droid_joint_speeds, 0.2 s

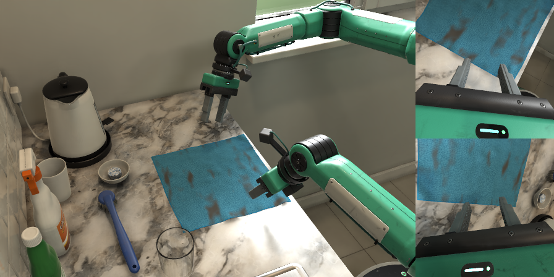R joints 57 77 -56 91 -83 67 -103, 612 -519 1021, 37 30 -88, 83 30 46, 52. L joints 76 -1 -83 79 -111 63 8, 595 -239 999, 19 -50 -84, -95 -32 -2, 52. Torso joints 683. Camera 963 336 1697, -28 -72 -63, -93 37 0

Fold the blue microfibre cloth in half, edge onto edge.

[0.29, -0.41, -0.08, -0.27, -0.62, 0.46, 0.43, 0.60, -0.05, -0.02, 0.02, -0.15, -0.25, -0.18, 0.35, 0.59, 0.000]
